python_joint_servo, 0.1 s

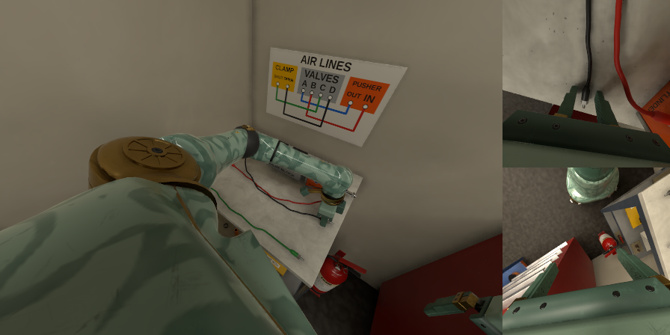R joints 104 36 -108 118 -115 90 -127, 389 -134 185, 0 0 -100, 0 100 0, 110. L joints 64 39 -84 89 92 -81 10, 478 190 13, 6 -13 -99, 90 44 0, 33. Torso joints 406. Base. Head 59 45. Camera 86 70 586, 37 61 -70, 85 -52 0
right.servo_j([1.813, 0.634, -1.880, 2.055, -2.010, 1.578, -2.213])
right.gripper.move(0.110)
left.servo_j([1.116, 0.687, -1.469, 1.557, 1.600, -1.414, 0.180])
left.gripper.move(0.033)
torso.move(0.406)
base.move(0.000, 0.000, 0.000)
head.move(1.024, 0.781)

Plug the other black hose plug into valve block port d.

right.servo_j([1.813, 0.633, -1.880, 2.053, -2.010, 1.579, -2.214])
left.servo_j([1.113, 0.684, -1.469, 1.550, 1.599, -1.411, 0.176])
left.gripper.move(0.000)
head.move(1.023, 0.780)
